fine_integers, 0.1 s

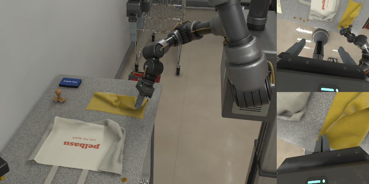R 501 -192 962, 32 31 -90, 49 -86 -12, 2. L 456 36 1465, 0 0 -100, 0 -100 0, 110. Camera 239 1149 1969, 16 -81 -56, -98 -18 -1
50143,-19218,96219,-27716,-6933,-5827,247,45593,3574,146475,-31411,-6,-2,11000

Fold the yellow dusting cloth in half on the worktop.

49953,-18864,95302,-27670,-7050,-5808,538,45613,3574,146485,-31412,-18,-10,11000
